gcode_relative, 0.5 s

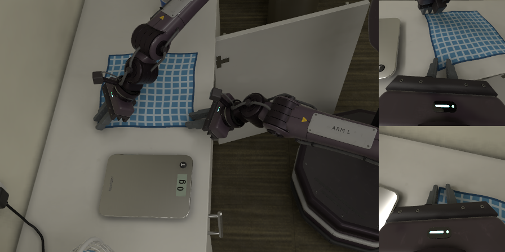R 699 -504 750, 64 -27 -72, -39 -92 0, 19. L 515 -331 749, 41 -73 -55, -87 -49 0, 20. Camera 898 213 1734, -31 -45 -84, -75 66 -8

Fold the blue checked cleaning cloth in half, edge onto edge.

T1 G91 G1 X0.4 Y0.3 Z-2.4
T2 G91 G1 X0.5 Y0.5 Z-1.2
